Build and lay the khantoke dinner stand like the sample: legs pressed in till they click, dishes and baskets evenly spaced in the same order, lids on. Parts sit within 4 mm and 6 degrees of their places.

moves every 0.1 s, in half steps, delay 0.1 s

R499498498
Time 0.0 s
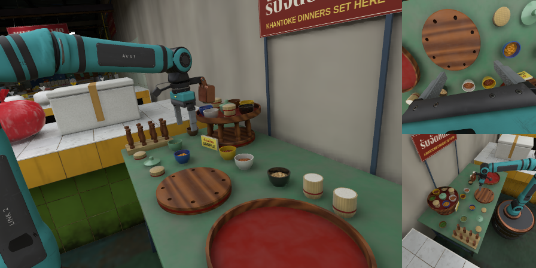C518 R479559459500600500452500588110

B500505500
B502517500
B503530500
B503533500
B502523500
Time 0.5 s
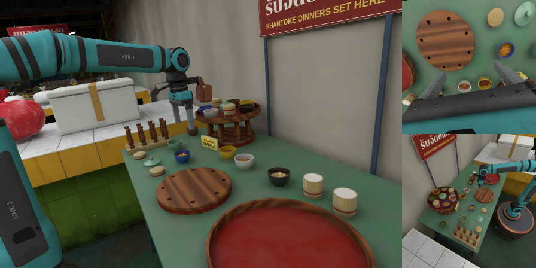C518 R476559467500600500452500588110

hold
hold
hold
hold
hold
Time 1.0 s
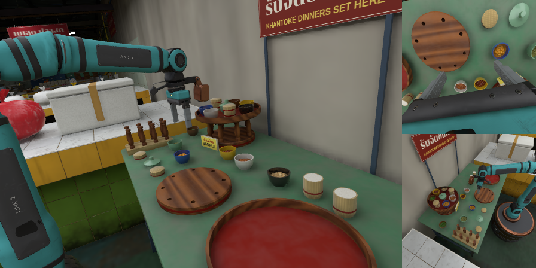C518 R474559470500600500452500588110

hold
hold
R490500513500500500460
R480504532500500500460
R461508566500500500460
R447514596500500500461
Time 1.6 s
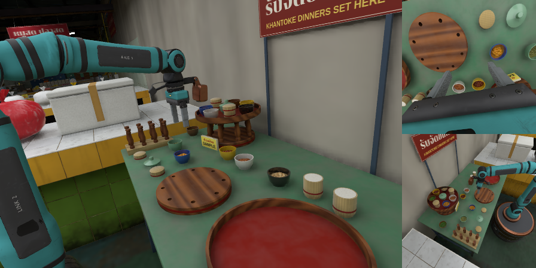C518 R471560475500600500452500588069

R430518623
R423522639
R417522647
R417522650
R417522650
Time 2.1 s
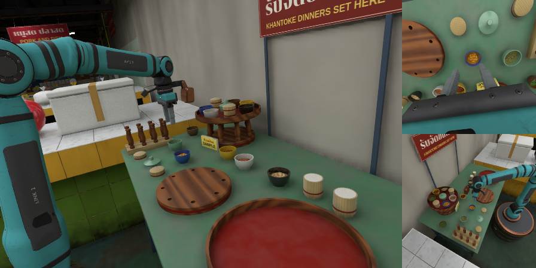C518 R455565506500600499452501588046

R417522650
R415522648
R415522648
R417522647
R418522646
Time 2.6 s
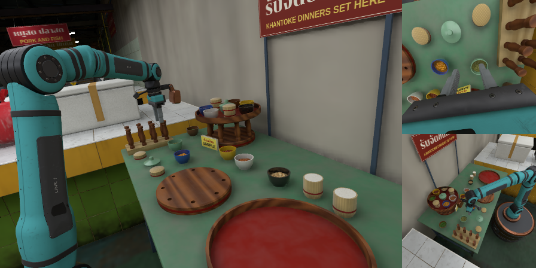C518 R436570539500600499452501587046

R423520639
R430516626
R447512596
R464508563503500500500
R480502532
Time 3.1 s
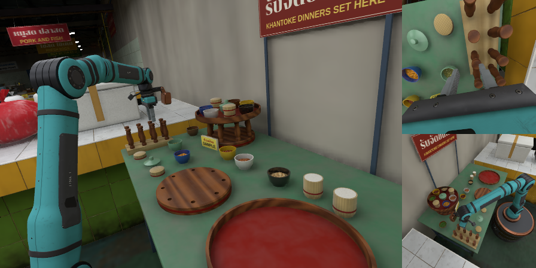C518 R423574564500600499452501587046

hold
hold
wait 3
R500494497
hold
R499494496
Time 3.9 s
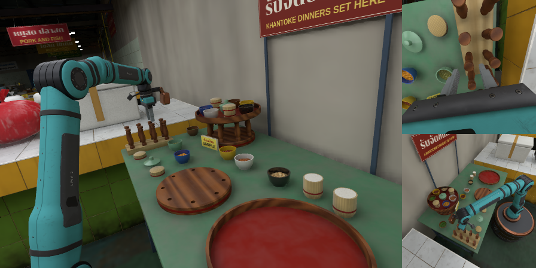C518 R421575567500600500452500587046

hold
hold
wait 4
R502504499
R502514499
R502530499
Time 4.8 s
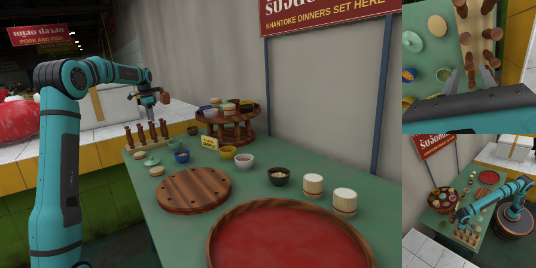C518 R422575567500600500452500587046

R502542499
R500540497
R500528497
R500512497
R500504497500500500460
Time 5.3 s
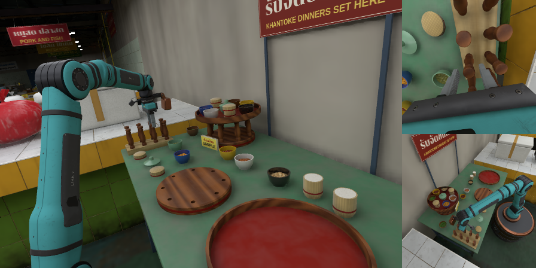C518 R422583567500600500452500587046

R500498497500500500460
R499498498500500500460
R499496498500500500475
hold
hold
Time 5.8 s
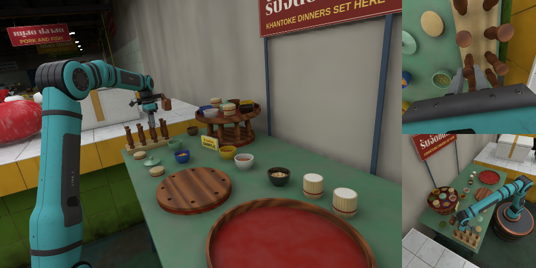C518 R422584567500600500452500587025

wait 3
R500482497
R499466496
R502446493
R504434486
R519434461
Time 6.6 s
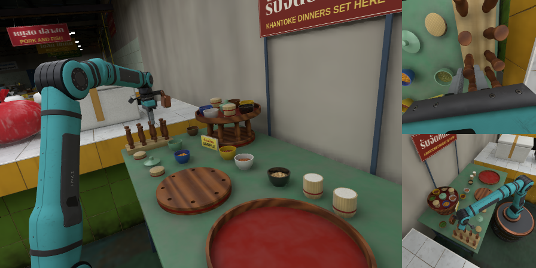C518 R422576566500600500452500587025

R535446429
R554460396
R563470372
R571480360
R573488356
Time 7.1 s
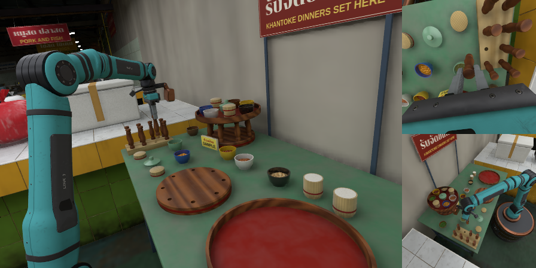C518 R434568544500600500452500587025

R573492356
R573496356
R573496356
R573496356
R573496356
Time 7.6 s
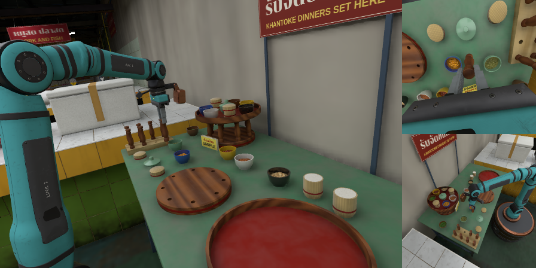C518 R449567516499600500452499588025

R573496356
R573496356
R573496356
R574498355
R576498356
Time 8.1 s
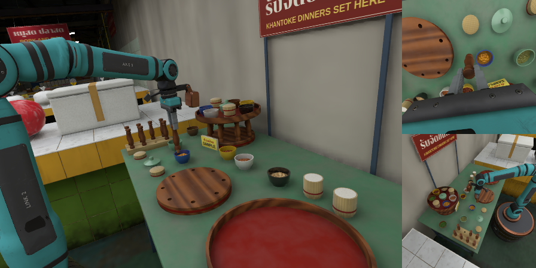C518 R467567481499600500452499587025

R576498356
R574496358
R573498356
R574498355
R574500355
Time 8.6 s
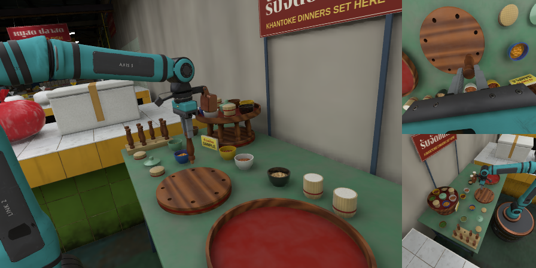C518 R482567452499600501452499587025

R574502358
R567506368
R560508385
R543512415
R528512446
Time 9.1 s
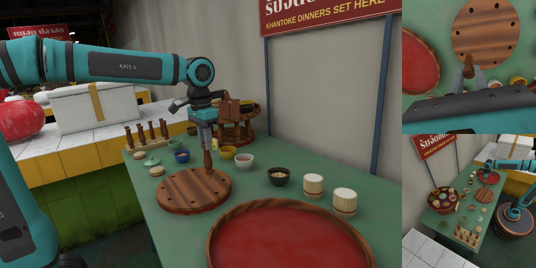C518 R497569422500600501452499588025

R514510473
hold
hold
hold
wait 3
R498498501
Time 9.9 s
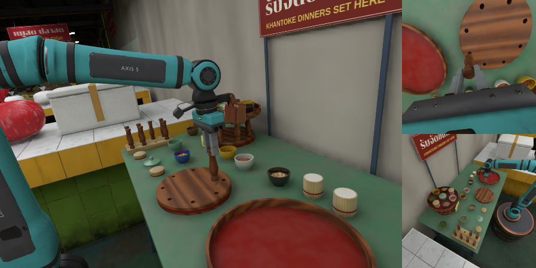C518 R499570418500600500452500587025

hold
hold
R497498500
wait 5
R497508500
R497518500
R497532500
R499540498
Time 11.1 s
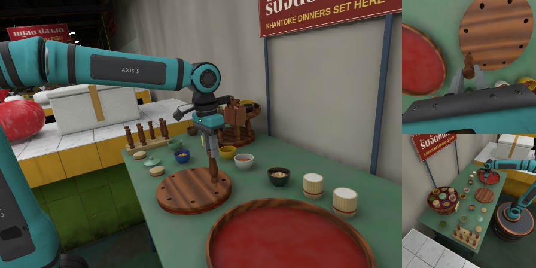C518 R499574418500600500452500587025

R499540498
R499532498
R497524500
R497522500
R497522500
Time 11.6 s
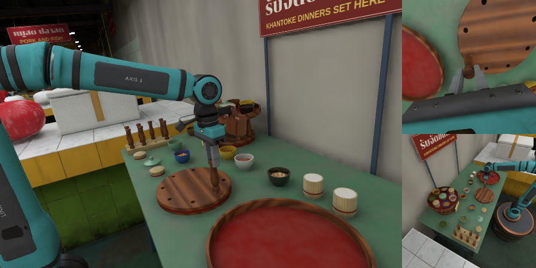C518 R499581418500600500452500587025

R500518500
R500510500
R499504498
R499498498
R499494498
R499492498
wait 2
R497498500
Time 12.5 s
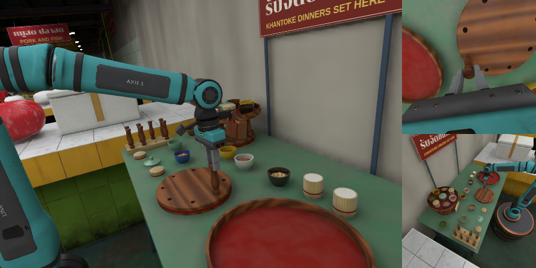C518 R499583418500600500452500587025

hold
hold
hold
R499498498500500500516
hold
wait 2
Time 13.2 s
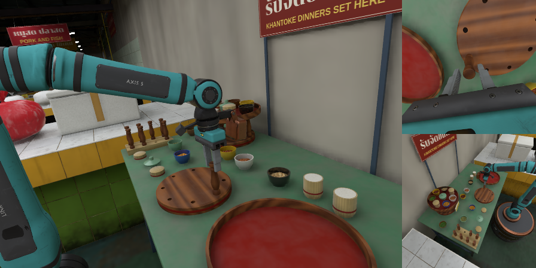C518 R499583418500600500452500587041

R498492501500500500505
R498476501
R498460501
R497446503
R491446518
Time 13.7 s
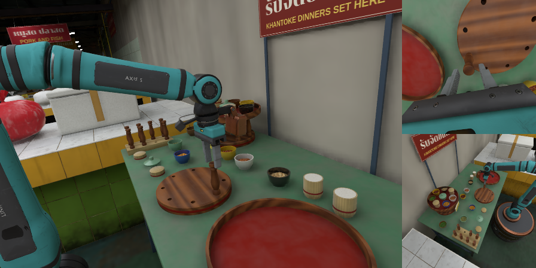C518 R499579419500600500452500587046

R479460546
R466476581
R453488612501500502500
R445492631
R440494644
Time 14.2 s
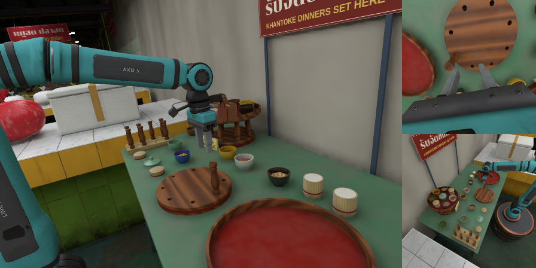C518 R492572437500600499451500587046

R438496648
R438498648
R438498648
R438500648
R437498649
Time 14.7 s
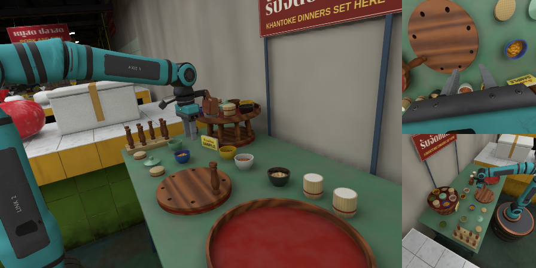C518 R479572470500600499451501587046

R437500649503500500500
R439500649
R439500649
R438500648
R438500648
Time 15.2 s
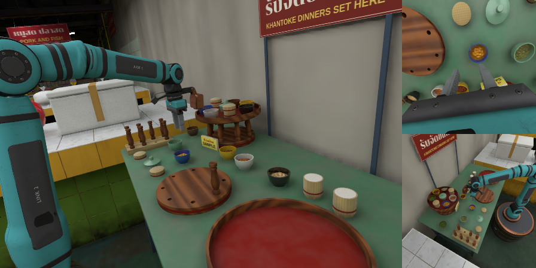C518 R465572503500600499451501587046

R440500646
R440502646
R440502646
R438502648
R438502648
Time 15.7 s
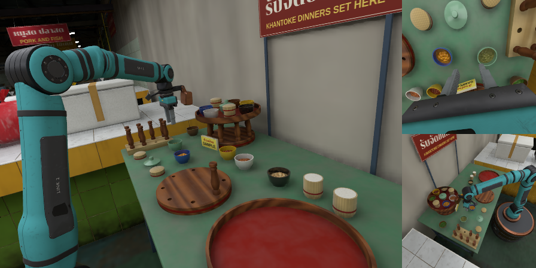C518 R452572537500600500451500587046

R440502646
R443502641
R447504630
R456506610
R466506578
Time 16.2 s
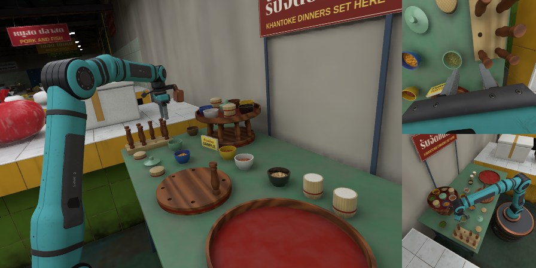C518 R439574567500600500451500587046

R480504548
R489500522
hold
hold
hold
hold
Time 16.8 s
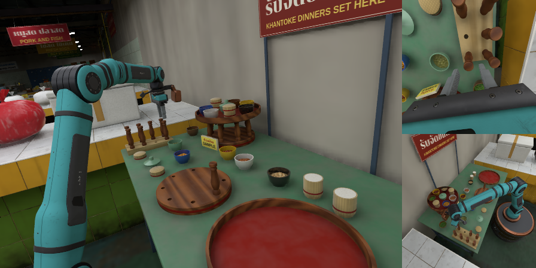C518 R437575574500600500451500587046

hold
R501496494
hold
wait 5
R499504498
R502514499
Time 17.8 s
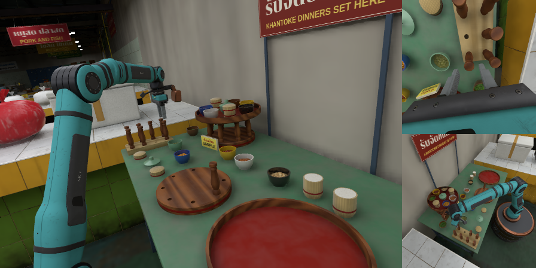C518 R437575573500600500451500587046

R502530499
R502538499
R499536498
R499528498
R499514496
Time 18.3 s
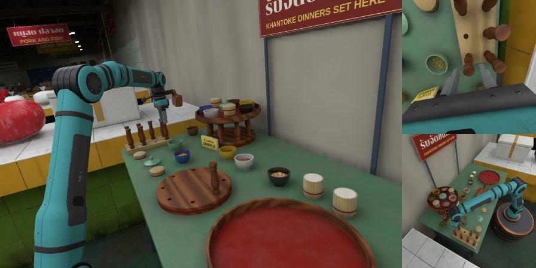C518 R437583574500600500451500587046

R499504496499500498460
R500498497499500498460
R499498498500500500469
hold
hold
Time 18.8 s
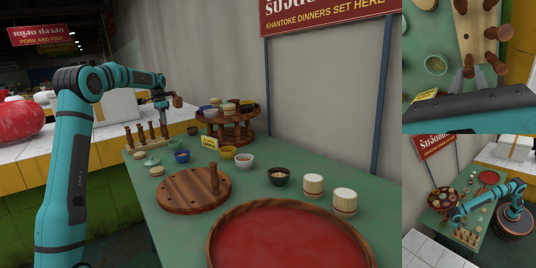C518 R437583573500600500451500587025

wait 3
R499482498
R500466497
R501444494
R503434485
R510436455
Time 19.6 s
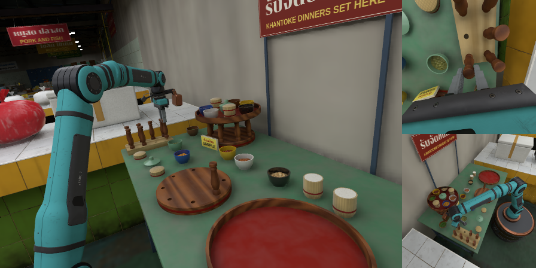C518 R437577573500600500451500587025

R520446421
R529460385
R535472361
R538484349
R539490343
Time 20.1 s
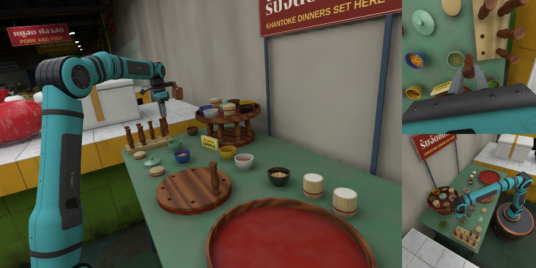C518 R443568552500600500451499587025

R540496342
R540498342
R540500342
R540500342
R540500342
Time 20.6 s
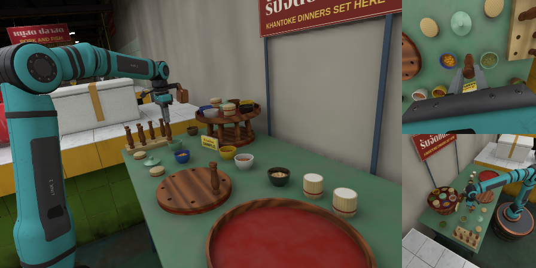C518 R451568521499600501451499587025

R540498342
R541498343
R541500343
R540500342
R540500342
